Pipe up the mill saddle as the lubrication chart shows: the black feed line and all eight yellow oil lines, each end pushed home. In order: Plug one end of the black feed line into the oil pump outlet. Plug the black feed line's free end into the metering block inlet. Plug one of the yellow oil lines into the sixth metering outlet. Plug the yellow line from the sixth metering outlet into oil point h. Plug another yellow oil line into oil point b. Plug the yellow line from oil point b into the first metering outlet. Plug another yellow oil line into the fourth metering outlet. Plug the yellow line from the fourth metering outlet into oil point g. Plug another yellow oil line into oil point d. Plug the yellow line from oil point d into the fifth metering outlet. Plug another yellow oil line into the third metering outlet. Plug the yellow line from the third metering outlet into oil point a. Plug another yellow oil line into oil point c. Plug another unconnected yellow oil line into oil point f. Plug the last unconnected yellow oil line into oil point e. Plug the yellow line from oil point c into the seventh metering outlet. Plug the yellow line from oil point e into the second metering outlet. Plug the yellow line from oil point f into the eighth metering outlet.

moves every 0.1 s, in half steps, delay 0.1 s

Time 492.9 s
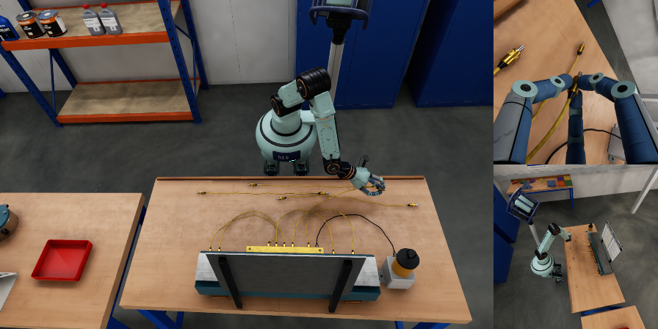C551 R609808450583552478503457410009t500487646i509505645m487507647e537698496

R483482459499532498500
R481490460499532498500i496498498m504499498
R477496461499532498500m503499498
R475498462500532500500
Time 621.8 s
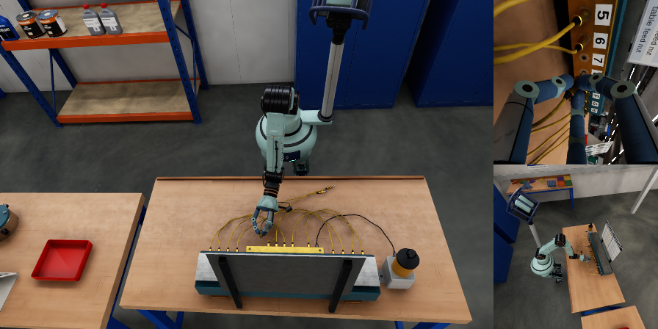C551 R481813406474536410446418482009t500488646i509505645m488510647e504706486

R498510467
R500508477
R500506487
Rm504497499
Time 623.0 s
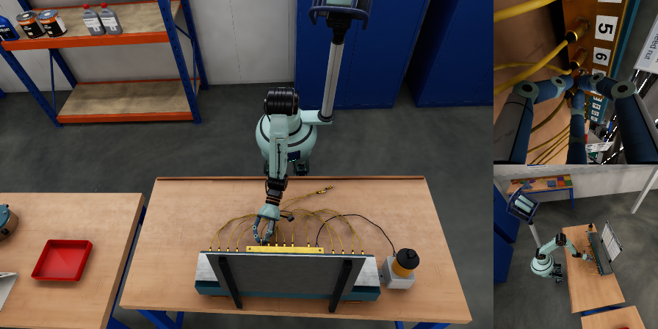C551 R482814398469543415445419479009t500488646i510506645m489510647e506707485

R493502498t500503499i499499500m503496498
hold
R500500500
hold
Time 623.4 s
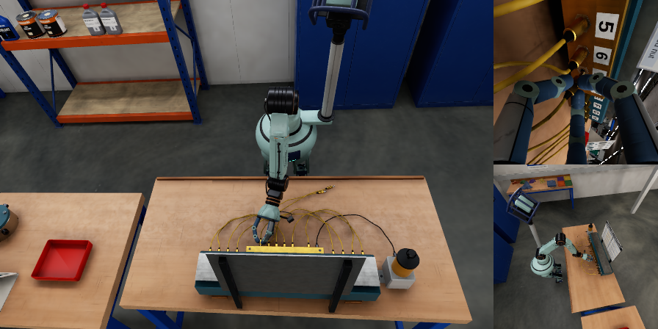C551 R481814398468544416445419478009t500488646i509505645m489510647e507707485

Rm502497499
R499502498t500502499i501501500
R501504496t500501499i502501500m501497499
R500502494i502501501
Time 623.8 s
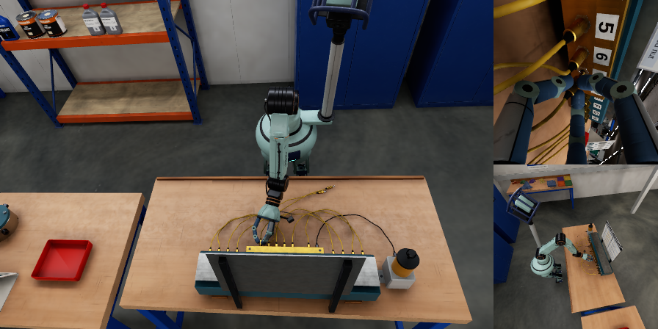C551 R481814398468544416445419478009t500488646i509505645m488510647e507707485

R498500494
Rt500504499i498499500m504497498
Ri498499499
hold
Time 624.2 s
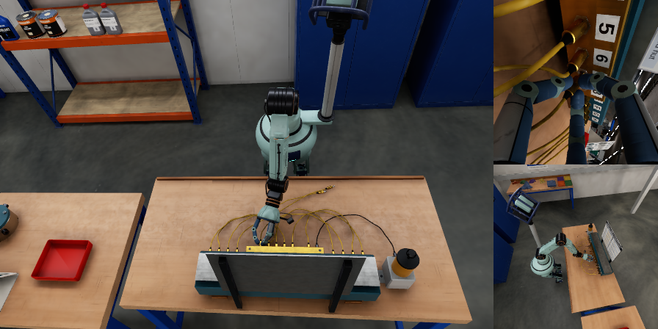C551 R480815397468544416445419478010t500488646i510506646m488509647e507707484

hold
R501500497
R500500494
R499502492
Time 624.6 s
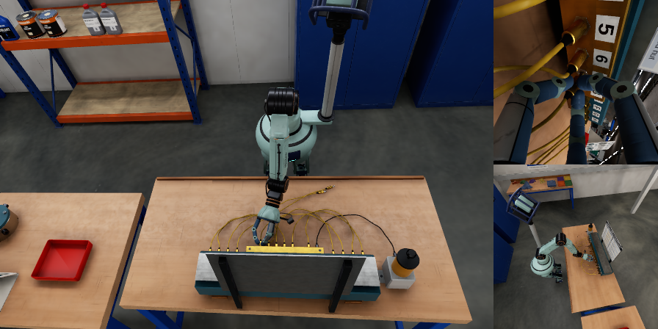C551 R481815397468544416445419478009t500488646i509505645m489510647e507707484

R497502492t500504498i499500500m504496498
R500500494t500503498
R500500494t500504498
Rt500504498i499499499m505496498
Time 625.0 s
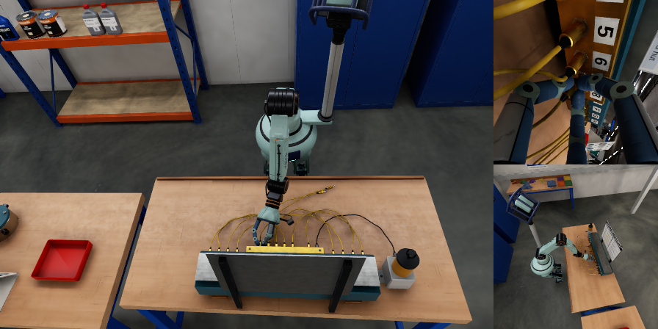C551 R480815395468544416445419478008t500489646i508505645m489510646e507708484

Rt500502499m503495498
Rt500503499m504494497
Rt500504498i498499499m505494497
Rm505494497
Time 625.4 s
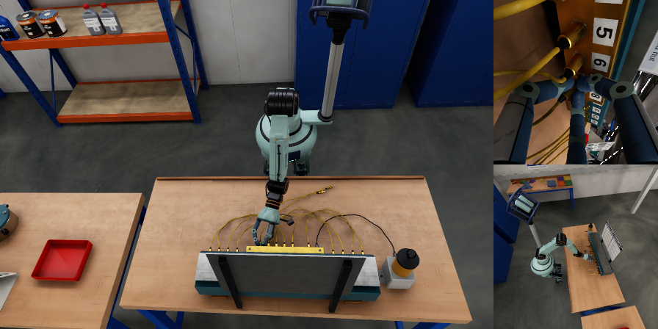C551 R480815395468544416445419478006t500489646i508504644m490509646e507708484

Rt500502499i501500500m502495498
Rt500497500i505503502m498498499
Rt500494501i508505503m495500501
Rm495500501
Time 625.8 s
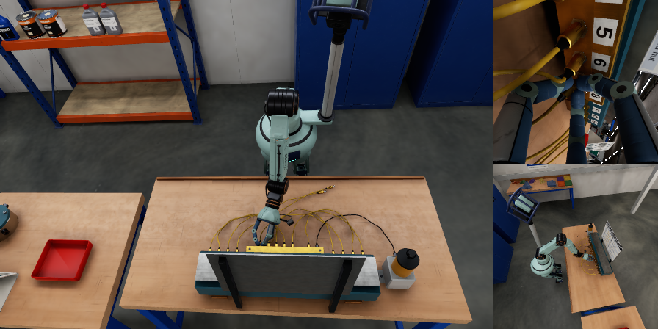C551 R480815395468544416445419478009t500487646i509505645m489508646e507708484

Rt500496501m495500501
R499502503497500499500m497500500
R497504514487494500500t500499500m499500500
R494508525479486501500m501500500
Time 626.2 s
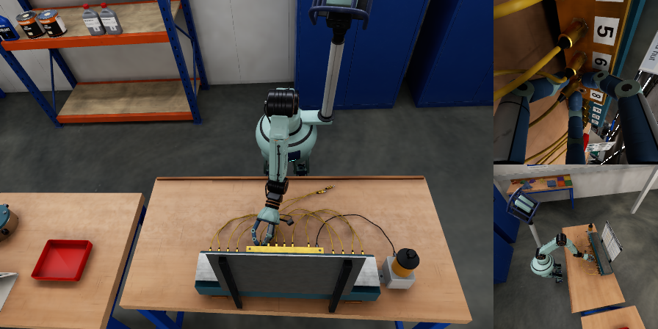C551 R480815396469543415445419480019t500482647i514508646m484508647e506708484

R494512530473482501500t500501500
R493510528471482502500
R495508517479488501500
R500504506
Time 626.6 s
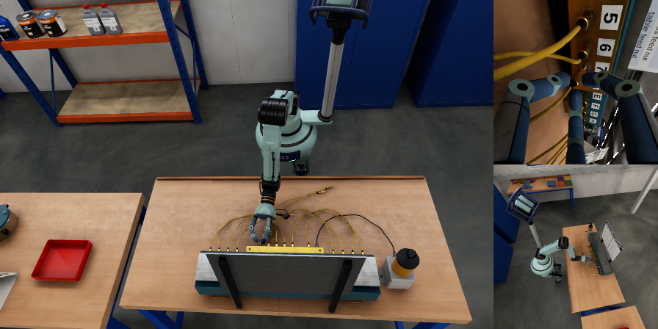C551 R479817401479526406448415488018t500483647i514509646m485508647e500715480

hold
hold
R500502500
R503506501t500506500i496498500m505498500
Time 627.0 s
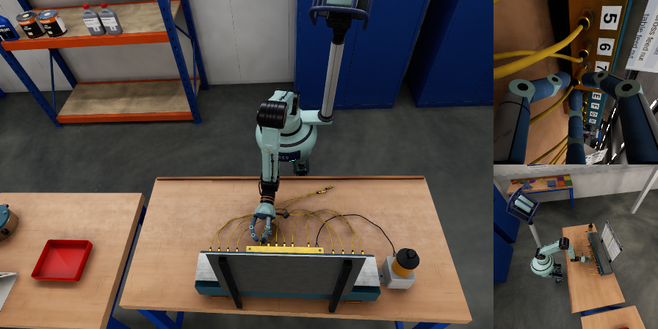C551 R479817402480524405448415490018t500483647i514509646m485508647e499717479

hold
Rt500506500i496497500m505497500
Rt500506500i496497500m505497500
Rt500506500i496497500m505497500
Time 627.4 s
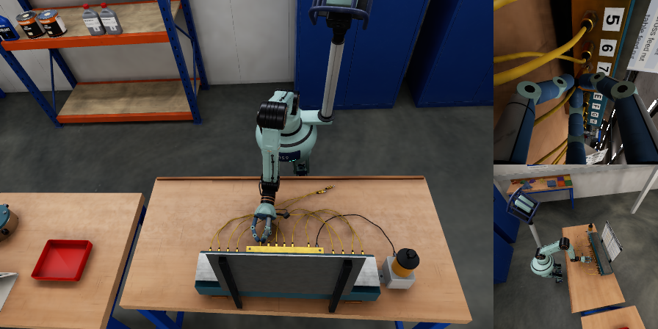C551 R480818402480524405448415490007t500490647i511506647m490506647e499717478

Rt500506500i496498500m505497500
Rt500507499i495497500m506496499
Rt500505498i497499499m504497498
Rt500509496i492496496m510494495
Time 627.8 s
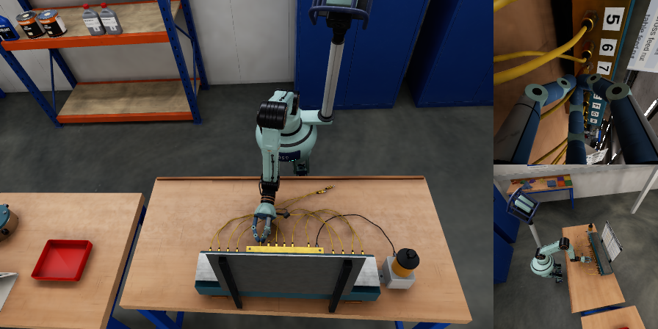C551 R480818402480524405448415490002t500492649i508505648m492506649e499717478

Rt500511494i490494494m512492493
hold
hold
R499498496
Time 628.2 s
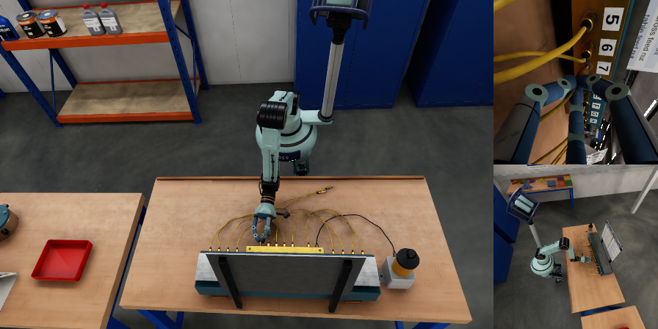C551 R480817402480524405448415490001t500493648i508504648m492506648e499717478

R499494496
R499492496
R498492494
R497496492
